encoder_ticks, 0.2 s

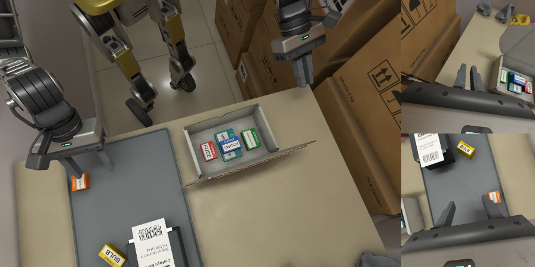R joints -2 29 9 126 17 -99 34, 401 -381 126, 44 -24 -87, -49 -87 0, 62. L joints 30 26 -37 101 17 -63 29, 576 135 133, 74 -18 -64, -24 -97 0, 11. Torso joints 466. Base. Camera 607 -250 642, -20 19 -96, 67 74 1
2031,2383,2154,3477,2237,920,2433,62,2390,2348,1624,3194,2243,1331,2374,11,466,0,0,2048

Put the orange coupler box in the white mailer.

1954,2412,2273,3469,2304,962,2380,62,2390,2348,1624,3194,2242,1331,2374,11,467,0,0,2048
